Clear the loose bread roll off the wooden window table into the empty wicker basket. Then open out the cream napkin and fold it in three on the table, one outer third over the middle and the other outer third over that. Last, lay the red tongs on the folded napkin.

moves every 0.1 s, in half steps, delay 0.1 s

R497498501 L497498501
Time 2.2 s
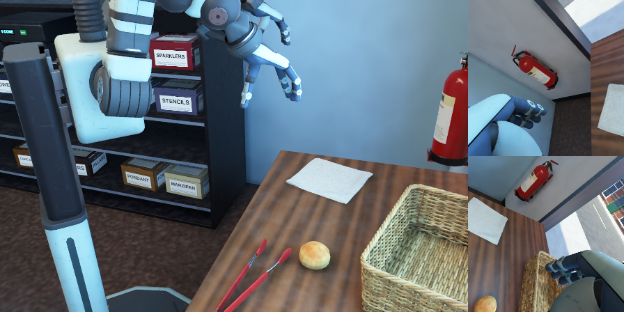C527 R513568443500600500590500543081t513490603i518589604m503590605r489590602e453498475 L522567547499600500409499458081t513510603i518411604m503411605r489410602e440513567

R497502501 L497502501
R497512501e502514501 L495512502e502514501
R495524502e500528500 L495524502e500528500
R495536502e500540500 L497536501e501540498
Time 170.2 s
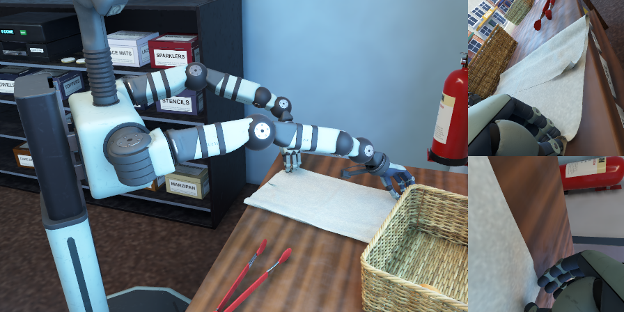C527 R610666506540583461570499571014t514532601i517556604m503561604r489563602e508605488 L536666547502600494476506597000t513465603i518453605m503454605r489458602e462598584

Ri501504501m500500501r500498500
R493498497t499488503i501504501r500499500
R493500497m500497500r500497500
R492500499499500502500t500501500m500499500r500499500
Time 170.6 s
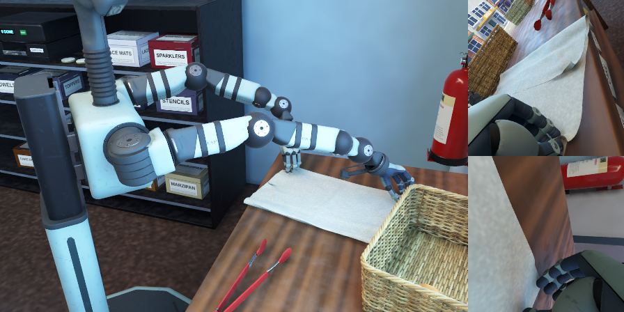C527 R610666505540583460570500571028t512520605i517559605m503561605r489561602e508604489 L535666547502600494476506597000t513465603i518453605m503454605r489458602e462598584

R493500497i500498500m500497500r500496500
R491500496t501504499i500499500m500499500r500494500
Rt501513497i500493499m500497499
R491500496t502522493i500488497m500495498
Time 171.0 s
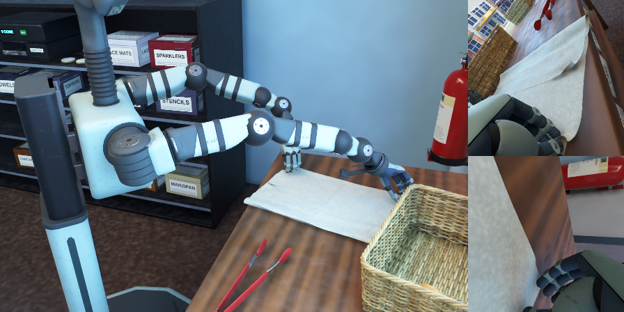C527 R609666505539583460570501571024t513523604i517559605m503559605r489557602e508603489 L536666547502600494476506597000t513465603i518453605m503454605r489458602e462598584

R493500497497500501500t502522492i500486496m500494498
R493500497t503521490i500486495m500492498r500498500
R493496497t501510496i500492498r500496500
R493496497499500502500t499483507i500507503m500504503r500498500
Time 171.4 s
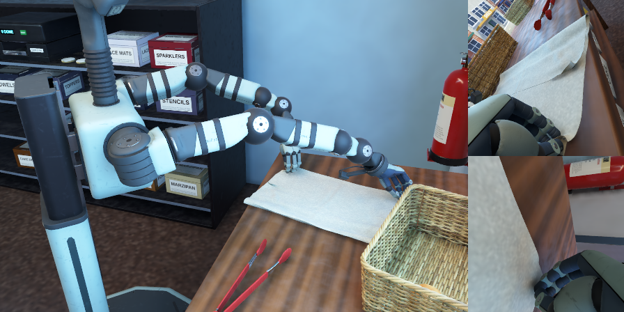C527 R608666504539583459571502571000t514544598i517549603m503551603r489554602e507602490 L536667547502600494476506597000t513465603i518453605m503454605r489458602e462598584

Rt499483507i500503502m500503503r500499500
Rm500501502
Ri500501501m500498500
hold
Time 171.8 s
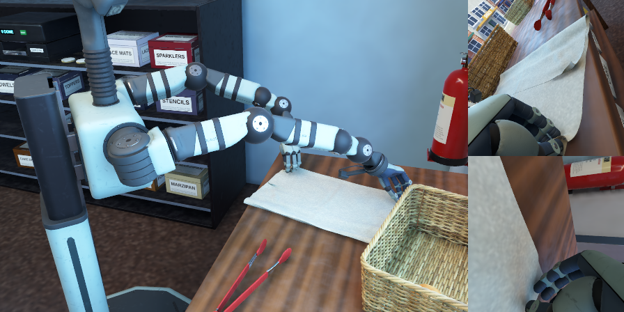C527 R608666504538583459570503571011t513528605i517550605m503552605r489552602e507602489 L535666547502600494476506597000t513465603i518453605m503454605r489458602e462598584

Rt500499500i501502501
R492492499507508503500t500497500i501504501m500502500r500502500
R487482499517518510500t500499500i501503501m500501500r500501500
R487476501522522514500t500496500i500505500m500503500r500504500
R487478501522524514500t500499500i499500500m501500500r500501500
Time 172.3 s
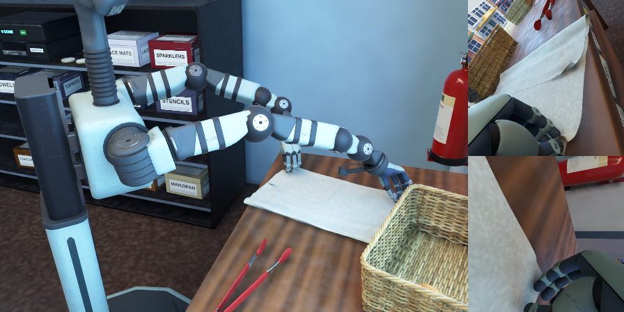C527 R607664504530588463576501565015t513526605i518554606m503553605r489553602e508599488 L536667547502600494476506597000t513465603i518453605m503454605r489458602e462598584

R491486500521524512500t500497500i500503500m500503500r500503500
R496492500521526512500t500499500i500499500m500501500r501500500
R497498501523526513500t500496500i500503500m500504500r500503500
R496498500523524513500t500499500i500500499m500501500r500500499
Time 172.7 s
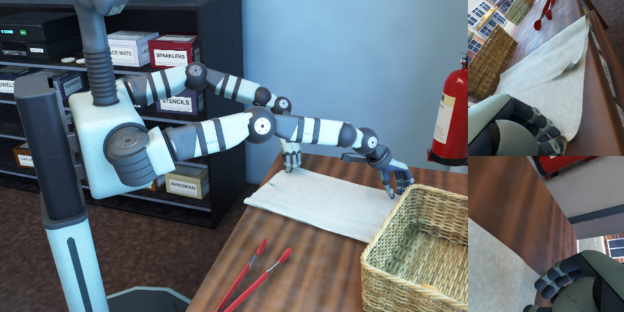C527 R606662504517595472586500551020t513523605i518556606m503555605r489556602e509601485 L535666547502600494476506597000t513465603i518453605m503454605r489458602e462598584

R494496499522524510500t500497500i500503500m500503500r500503500
R493496501522526510500t500500499i500501500m499500500r500501500
R491498500525526509500t500497500i500504500m500503500r500504500e507558485
R492500499525526507500t500499500i500501500m500501500r500501500e500538489
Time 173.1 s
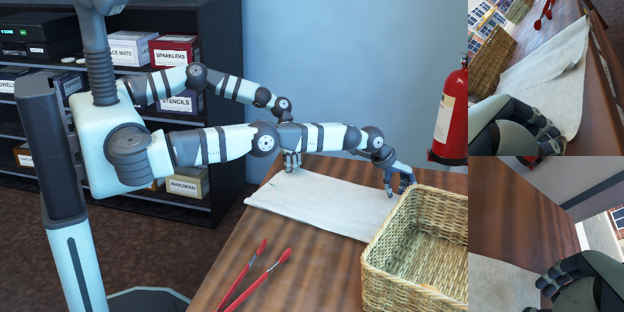C527 R606662505502599489595501532024t513521604i518558605m503558605r490558602e511612480 L535666547502600494476506597000t513465603i518453605m503454605r489458602e462598584

R492498499524524504500t500496500i500504500m500504500r500504500e501496498
R491498500524524504500t500499500i500501500m500501500r500501500e500466500 Le503510497
R491498500523524504500t500496500i500504500m500504500r500504500
R491504500519520502500t500496500r500504500
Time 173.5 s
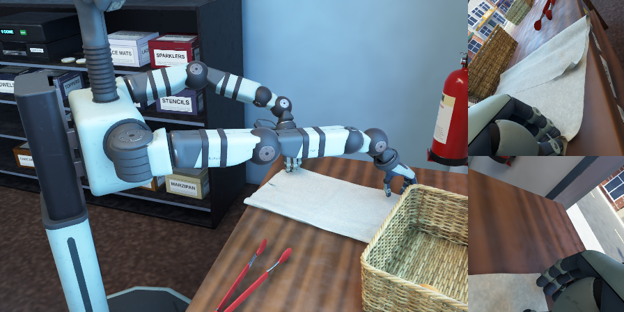C527 R605663506497600508599502514030t512518604i518561605m503561605r490561602e511608479 L535667547502600494476507597000t513465603i518453605m503454605r489458602e462598584

R496504500513512501500i500503500m500503500r500503500
R496514500504506500500
R496516500
R493512501
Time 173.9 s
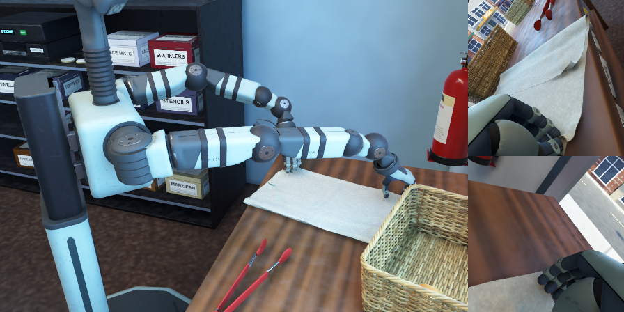C527 R606665506497599516600502505037t512515604i518564605m503564605r489564602e511611479 L536666547502600494476506597000t513465603i518453605m503454605r489458602e462598584

R491506500
hold
hold
R489504500t500501500r500498500
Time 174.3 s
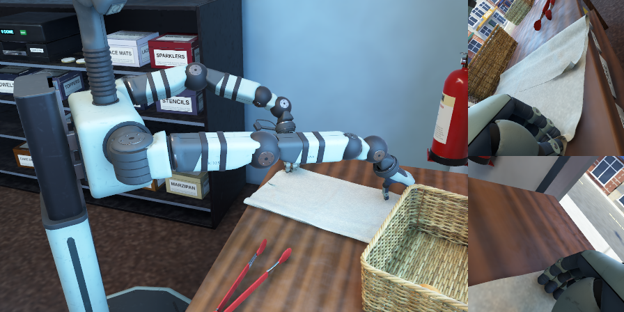C527 R606666506498599516600501505037t512515604i518564605m503564605r489564602e511613479 L535666547502600494476506597000t513465603i518453605m503454605r489458602e462598584

R487504501498498504500t501506499i500497499m500499500r500495500
Rt501514498i500492499m500497500r500495500
R487504499497500503500t502522495i500488498m500494499e502522501
R487504499497500503500t503527490i499484496m500491498r500497500e499522502
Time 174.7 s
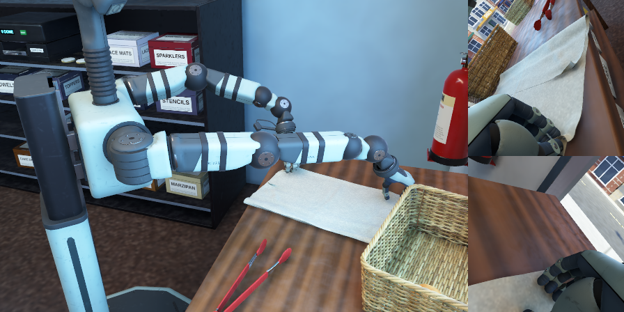C527 R606666506497599515600502506029t513521603i518561605m503563604r490560602e511614479 L535666547502600494476506597000t513465603i518453605m503454605r489458602e462598584

R487502501497500503500t502519493m500492499r500495500e497522503
R485502500498500504500t498484505i500507502m500501502r500499500e498520504
R485502500498500504500t498480507i501508503m500502502r500500501e497516501
R486502498498500504500r500501500e504484500
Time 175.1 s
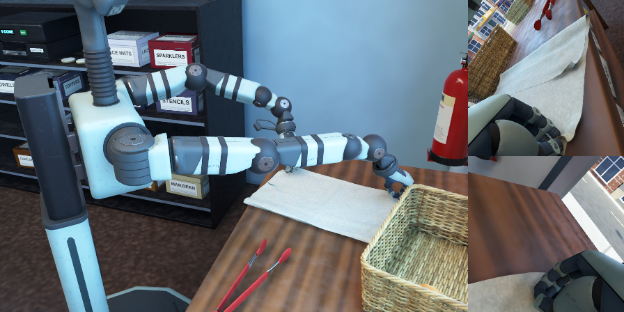C527 R605666506495599513600504505009t513533601i517553604m503555604r490557602e510619479 L536666547502600494476506597000t513465603i518453605m503454605r489458602e462598584

R486502498497500503500t500495502i500501501r500499500e505456502
R486502498497500503500t500503500r500496500e503472503
Rt501509498i500497499m500500501r500495500e501502507
Rt501515496i500492498m500497500
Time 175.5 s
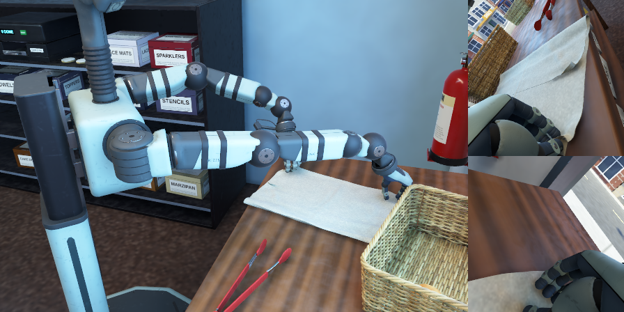C527 R604666506494599511600506505019t513525604i517556605m503556604r490555602e510613480 L535667547502600494476506597000t513465603i518453605m503454605r489458602e462598584

R489502500499498502500t502519493i500490497m500495499
R487502499t502519491i499489496m500494498r500498500
R487502499497500503500t501514494i499491497m500495499r500498500e496518498
Rt501508496r500498500e496522498
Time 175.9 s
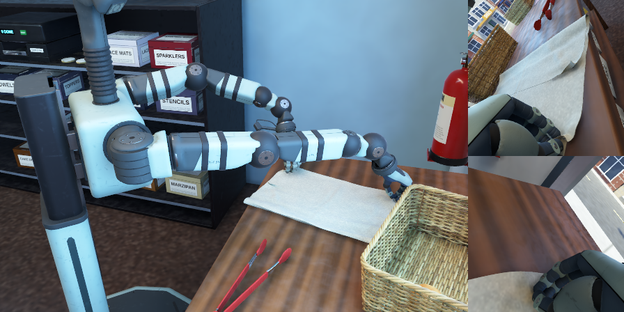C527 R604666506493599511600506506000t514542599i517548603m503551603r490552602e510613480 L536666547502600494476506597000t513465603i518453605m503454605r489458602e462598584

R489500500t501506498i500493498r500498500
Rt499484506i501503502m500503503r500502501
hold
R489500500r500503501
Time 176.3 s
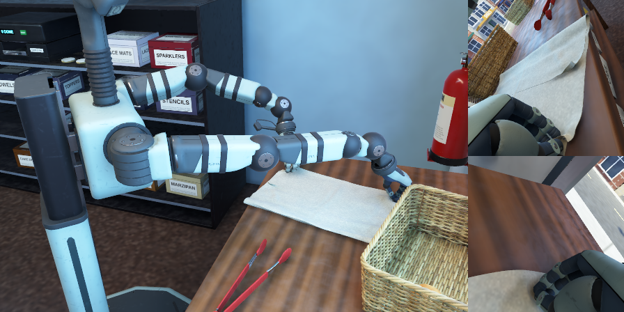C527 R604666506492599509600507505000t513541600i517549604m503549603r490549602e510616480 L536666547502600494476506597000t513465603i518453605m503454605r489458602e462598584

Rm500503502
Ri500502501m500503502
Rm500504502e502500501
hold
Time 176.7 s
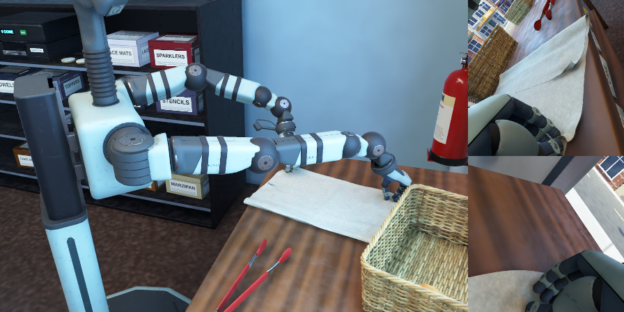C527 R603666506492599509600507505010t512528604i518551605m503549605r490552603e510618480 L535666547502600494476506597000t513465603i518453605m503454605r489458602e462598584

Ri500502500
Rm500504501
Re504490502
Rt500497500i500503500m500507502r500502500
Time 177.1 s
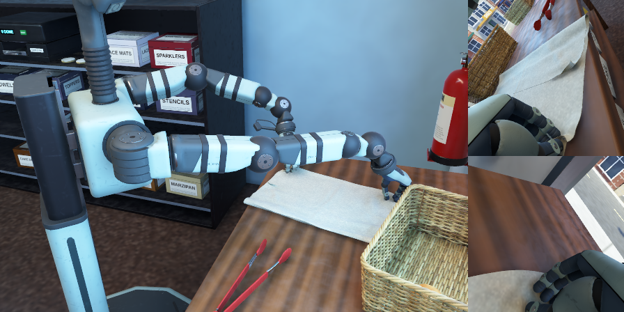C527 R603666506493599509600507505011t512528604i518552605m504550605r490552603e510617480 L535667547502600494476506597000t513465603i518453605m503454605r489458602e462598584

R489502500499500502500i500504500m499508502e499470502
R487502501i500504500m499508502
R485502500501500503500t501497500i500506500m499510502r500503500
R486502498i500503500m500509502
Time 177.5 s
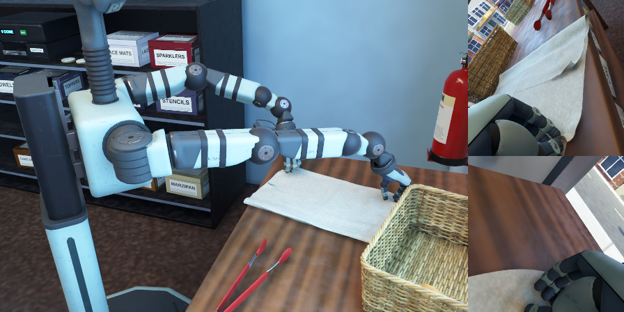C527 R603666506492599509600508505017t512525604i518555605m503554605r490554603e510608480 L535666547502600494476506597000t513465603i518453605m503454605r489458602e462598584

R486502498501500503500t500496500i500502500m500511502r500504500
R487504499498500504500
R487504499t500495500i500503500m500511501r500505500
R487504499t500497500i500502500m500509501r500503500
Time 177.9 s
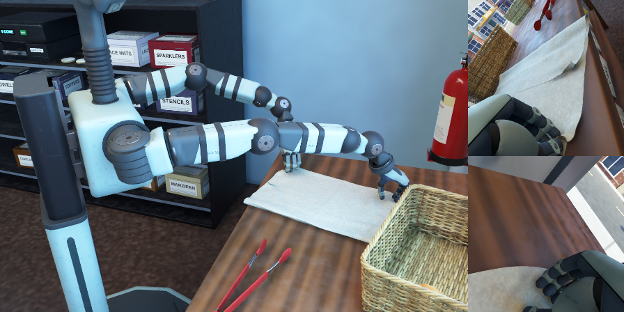C527 R601666506490599509599509505025t512521604i518558605m503560605r490558603e510604480 L535666547502600494476506597000t513465603i518453605m503454605r489458602e462598584

R487504499501500503500t500495500i500504500m500511501r500505500
R489504500
R491506500500498496500m500508502
R490506498499498488500i500501500
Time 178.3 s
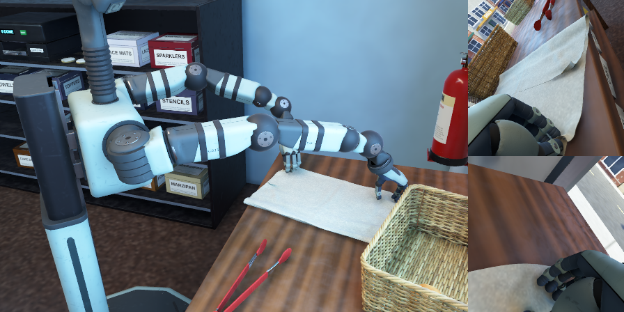C527 R600666506490599510599509505035t512516604i518562605m503565604r490564603e510600480 L535666547502600494476506597000t513465603i518453605m503454605r489458602e462598584

R490506498498500486500
R492506499498500486500m500505502
Rm500503502
Rm500502502
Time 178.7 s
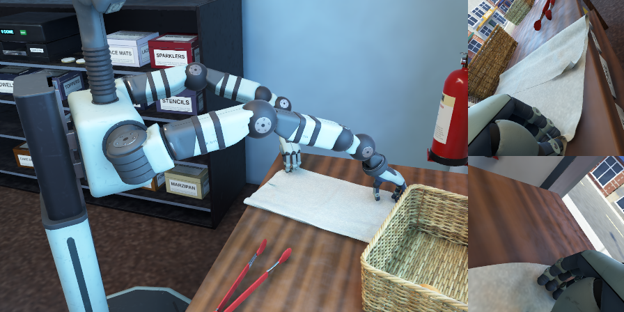C527 R600666506500600508600499506037t512516604i518563605m503567605r490564603e509594481 L535666547502600494476507597000t513465603i518453605m503454605r489458602e462598584

Rt500502500i500499500m500502500r500498500
Rt501507499i500496499m500499499r500495500
Rt501512498i500494499m500497499
Rt501517496i500491498m500494499
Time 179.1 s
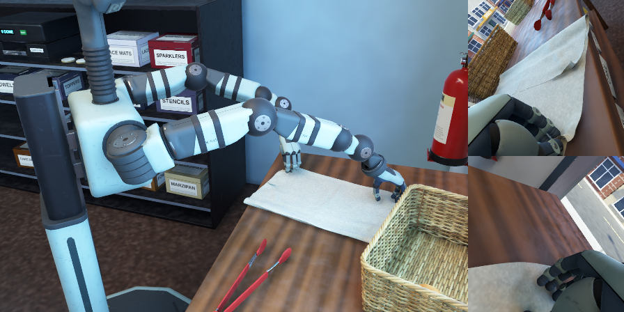C527 R600666506501600508600499506029t513521604i518559604m504567605r490560603e509593482 L535666547502600494476506597000t513465603i518453605m503454605r489458602e462598584

Rt502520494i500489498m500492499
Rt501513496m500493499r500498500
Rt500505499m500495500r500496500
R496500500t499498502i500499501r500495500
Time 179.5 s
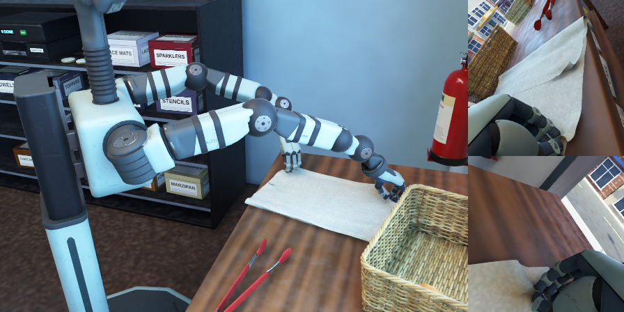C527 R600666506501600508600499506004t514538599i518550603m504558604r490557602e509593482 L535666547502600494476506597000t513465603i518453605m503454605r489458602e462598584

R496500500498500499500t499496502i500500501
Rt499493503i500503501m500499501r500499500
R496500500t499490503i500505501m500499501r500501500
Rt499489503i500506501r500502500
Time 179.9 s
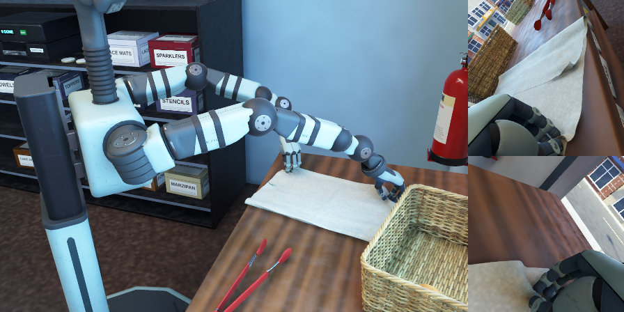C527 R600666506501600507600498506011t513531603i518552604m504557604r490555603e508593482 L535666547502600494476506597000t513465603i518453605m503454605r489458602e462598584

R496500498499500502500t500494502i500502501m500500501r500500499
Ri500502501r500499500
Rt500504499i500498499r500496500
R496502500t501513496i500492498m500497499
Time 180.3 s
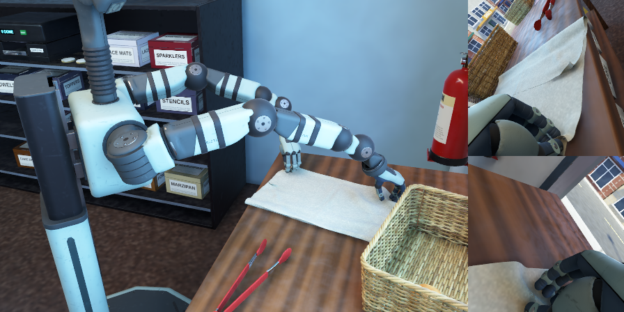C527 R600666506501600507600499506016t513527604i518555605m504556605r490554602e509594482 L535666547502600494476506597000t513465603i518453605m503454605r489458602e462598584

Rt502522491i499488496m500494498
R496502500498502499500t503525487i499485494m500492497
R496500498t502517491i500489496r500498500
Rt502514493i500490496m500497499
